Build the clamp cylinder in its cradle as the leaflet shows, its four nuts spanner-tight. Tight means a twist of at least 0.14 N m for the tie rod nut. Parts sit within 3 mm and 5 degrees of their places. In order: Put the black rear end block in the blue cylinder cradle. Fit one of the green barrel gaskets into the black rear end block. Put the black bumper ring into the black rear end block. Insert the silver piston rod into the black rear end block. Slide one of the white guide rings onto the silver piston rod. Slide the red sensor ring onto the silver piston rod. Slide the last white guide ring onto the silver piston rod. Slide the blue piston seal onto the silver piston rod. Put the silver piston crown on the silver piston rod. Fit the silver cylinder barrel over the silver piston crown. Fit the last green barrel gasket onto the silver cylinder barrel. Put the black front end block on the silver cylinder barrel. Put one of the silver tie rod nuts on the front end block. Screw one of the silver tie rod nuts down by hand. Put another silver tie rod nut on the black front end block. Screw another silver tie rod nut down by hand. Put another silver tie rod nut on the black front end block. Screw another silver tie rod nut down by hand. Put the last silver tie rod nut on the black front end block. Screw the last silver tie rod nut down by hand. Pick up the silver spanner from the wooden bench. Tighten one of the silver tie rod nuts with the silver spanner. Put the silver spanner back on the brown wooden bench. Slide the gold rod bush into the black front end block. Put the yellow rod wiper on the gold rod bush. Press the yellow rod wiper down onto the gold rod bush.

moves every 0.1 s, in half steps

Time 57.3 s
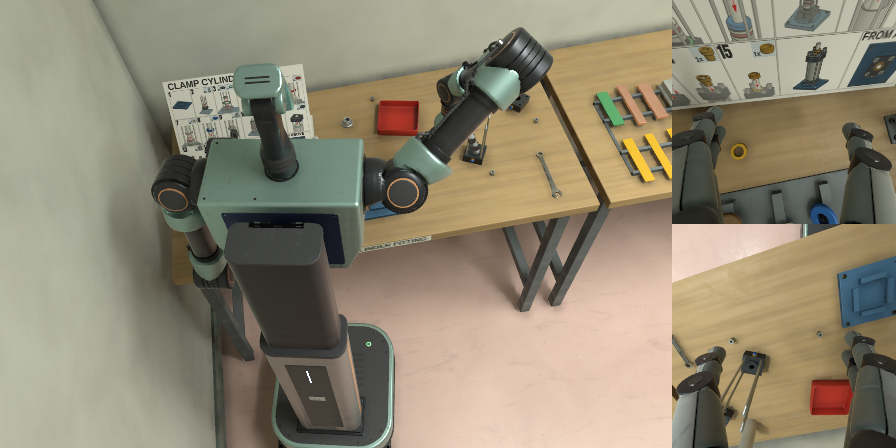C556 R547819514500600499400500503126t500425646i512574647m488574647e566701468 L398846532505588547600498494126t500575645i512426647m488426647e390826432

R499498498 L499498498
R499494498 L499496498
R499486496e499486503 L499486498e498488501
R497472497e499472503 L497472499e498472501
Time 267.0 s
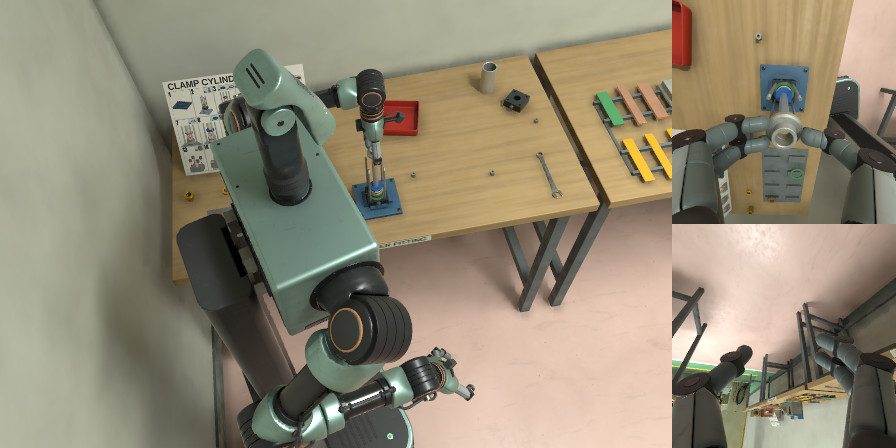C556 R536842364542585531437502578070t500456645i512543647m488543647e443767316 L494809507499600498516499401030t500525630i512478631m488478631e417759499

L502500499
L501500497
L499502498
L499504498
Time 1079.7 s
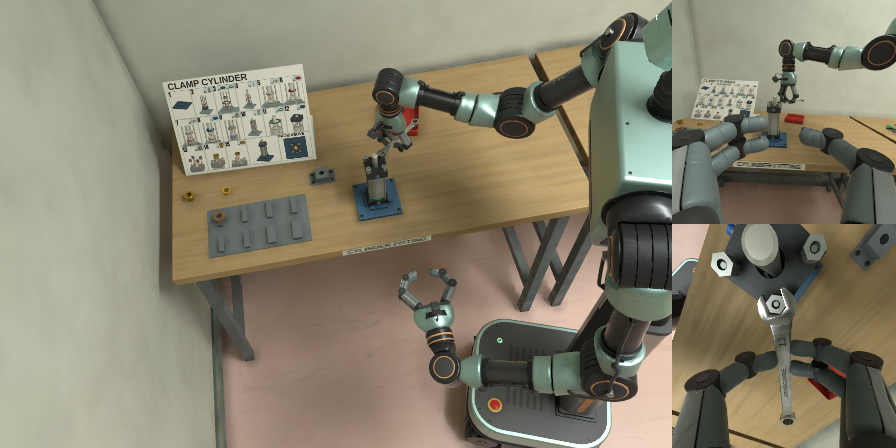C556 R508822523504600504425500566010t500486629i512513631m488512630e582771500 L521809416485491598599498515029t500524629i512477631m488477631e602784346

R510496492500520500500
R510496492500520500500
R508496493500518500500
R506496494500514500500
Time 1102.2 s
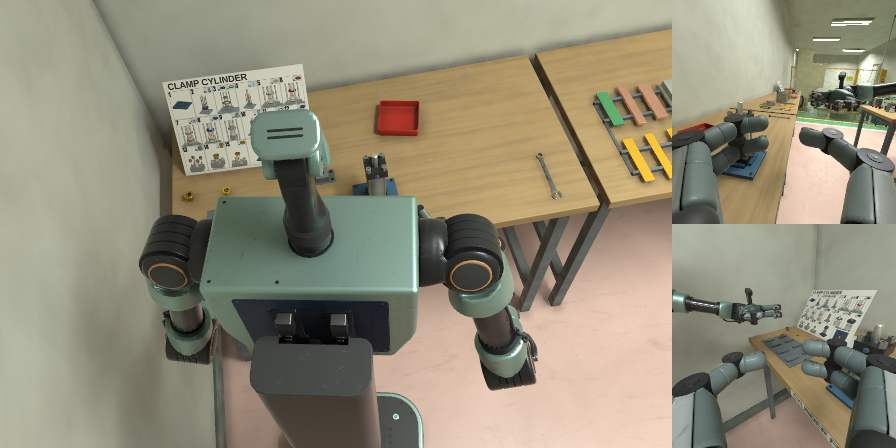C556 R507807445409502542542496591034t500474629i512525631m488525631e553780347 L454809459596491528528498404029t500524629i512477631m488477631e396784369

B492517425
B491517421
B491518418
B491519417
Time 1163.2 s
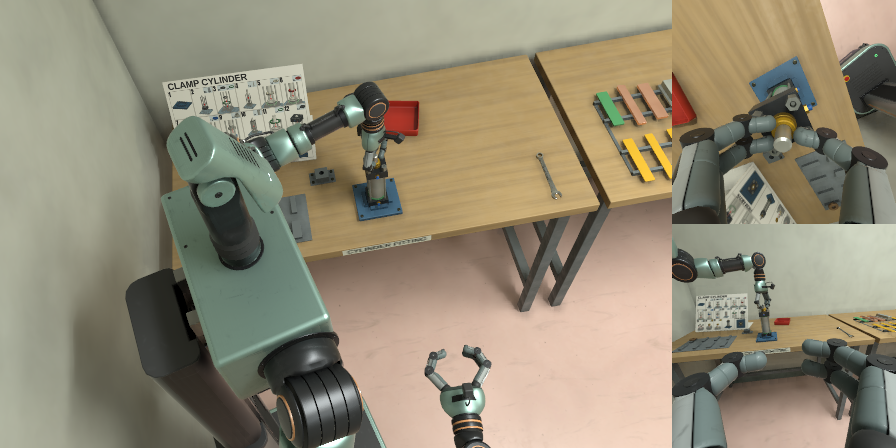C556 R532807367495502600600496506034t500474629i512525631m488525631e467780280 L494819507499600500465499406017t500518630i512484631m488484631e424767470

hold
hold
L497496497
L497494497
hold
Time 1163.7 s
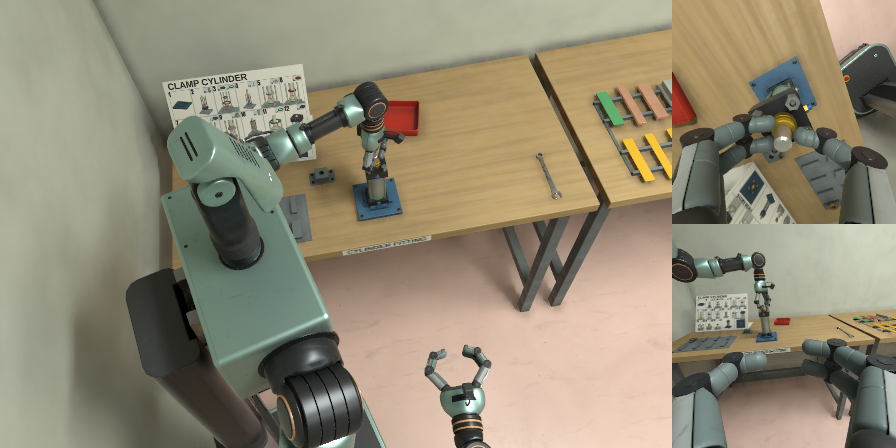C556 R532807367495502600600496506034t500474629i512525631m488525631e467780280 L494818507499600500465499406017t500518630i512484631m488484631e424766470

L497494497
L497494497
L499496496
L499498496
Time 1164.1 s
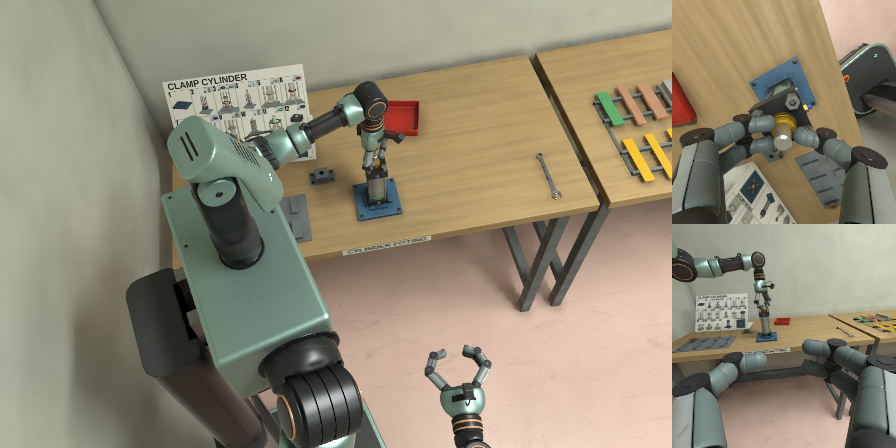C556 R532807367495502600600496506034t500474629i512525631m488525631e466780280 L494818507499600500465499406017t500518630i512484631m488484631e424766471

hold
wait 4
L499496498
hold
L499494498
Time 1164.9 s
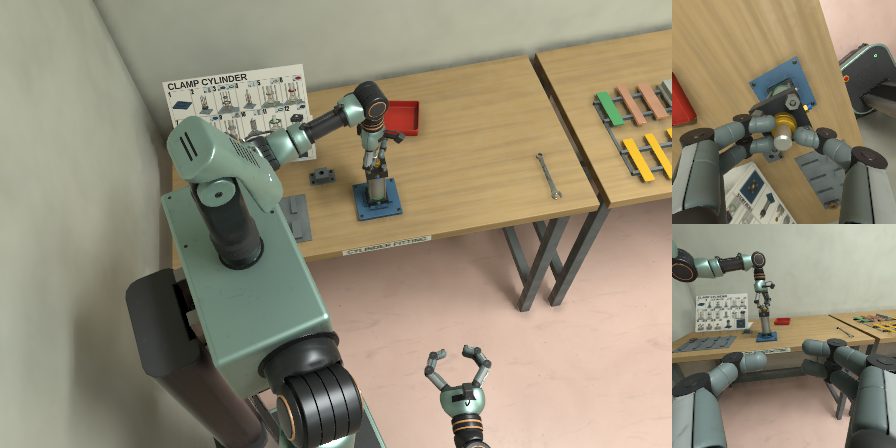C556 R532807367495502600600496506034t500474629i512525631m488525631e467780280 L494818507499600500465499406017t500518630i512484631m488484631e424766470

L499492498
L499490498
L499488498
L499490498
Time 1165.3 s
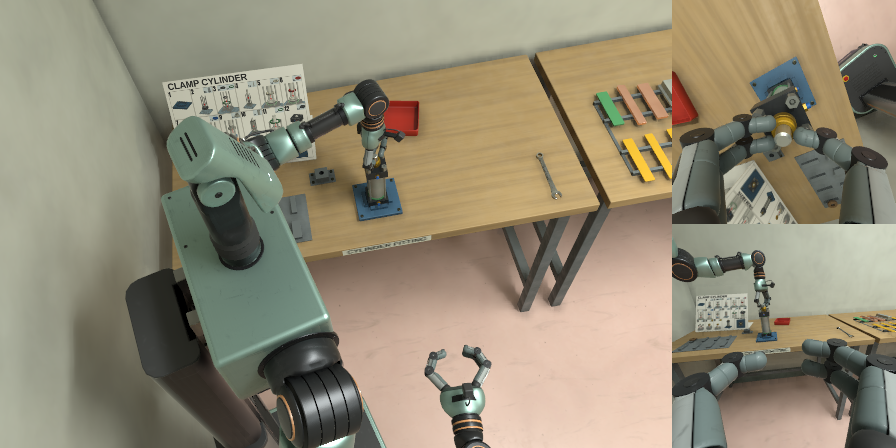C556 R532807367495502600600496506034t500474629i512525631m488525631e467780280 L494817507499600500465499406017t500518630i512484631m488484631e424766471

L499492498
L499494498
L499494498
L499494498
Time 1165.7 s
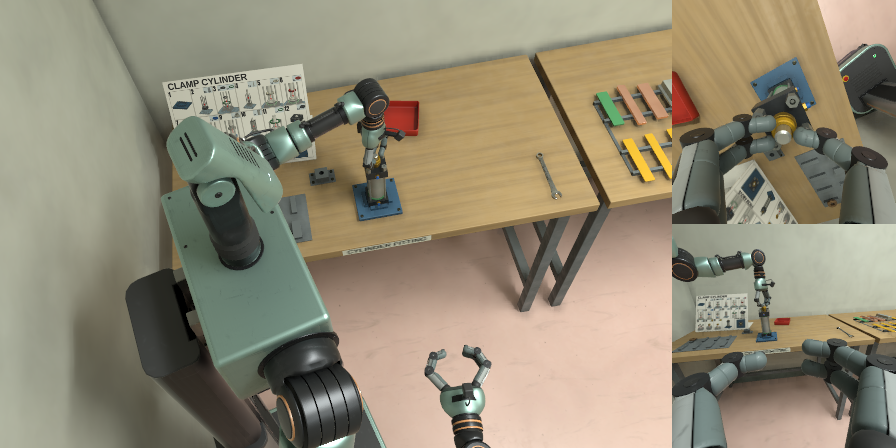C556 R532807367495502600600496506034t500474629i512525631m488525631e467780280 L494816507499600500465499406017t500518630i512484631m488484631e424766471

hold
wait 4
L497500499
L497502499
L497504499
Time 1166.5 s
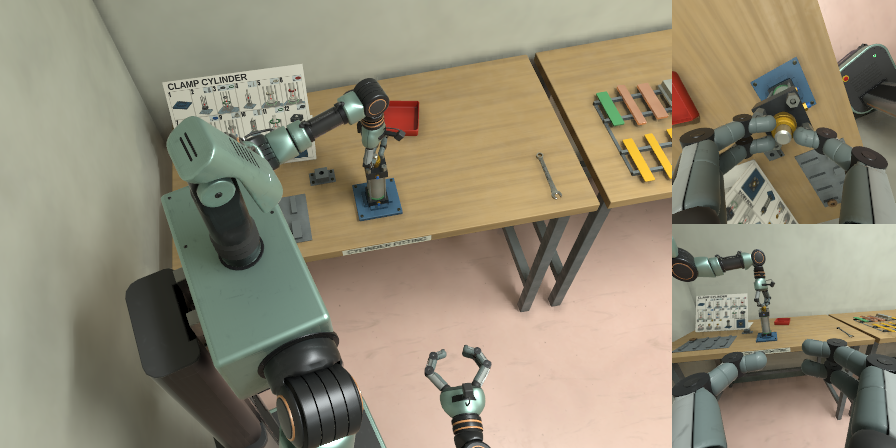C556 R532807367495502600600496506034t500474629i512525631m488525631e467780280 L494816507499600500465499406017t500518630i512484631m488484631e424766471

hold
L499502498
L499502498
L499502498
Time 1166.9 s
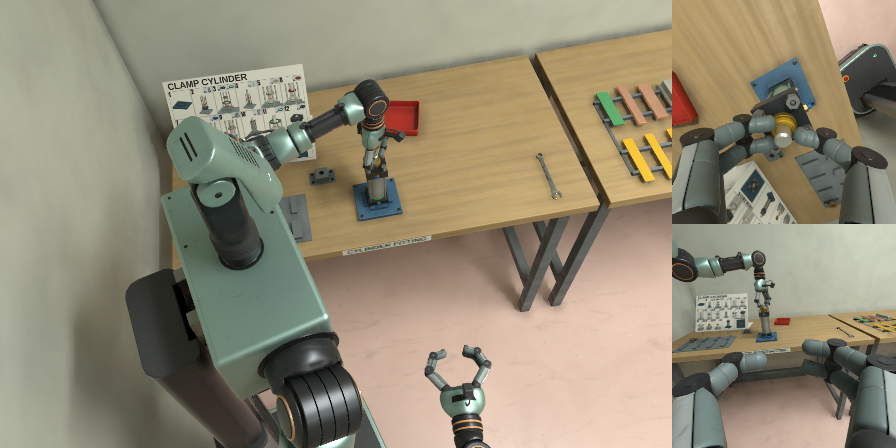C556 R532807367495502600600496506034t500474629i512525631m488525631e467780280 L494817507499600500465499406017t500518630i512484631m488484631e425766471

L499502498
hold
L499500498
L499500498
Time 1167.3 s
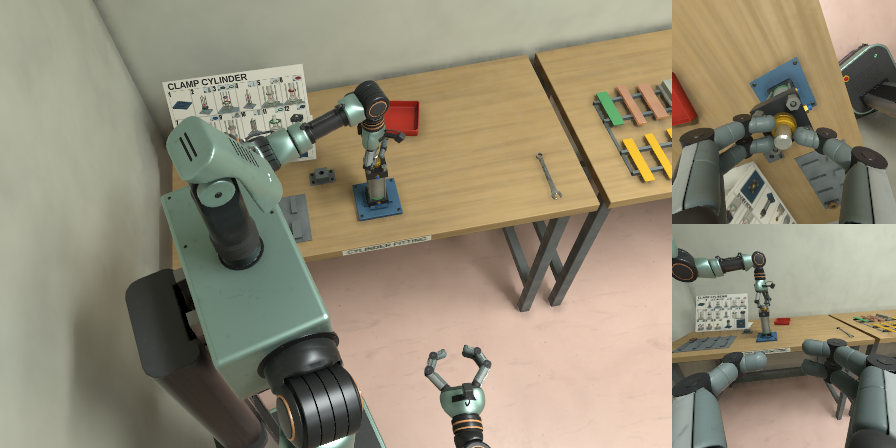C556 R532807367495502600600496506034t500474629i512525631m488525631e467780280 L495818507499600500465499406017t500518630i512484631m488484631e425766470

L499500498
hold
L497500499
hold
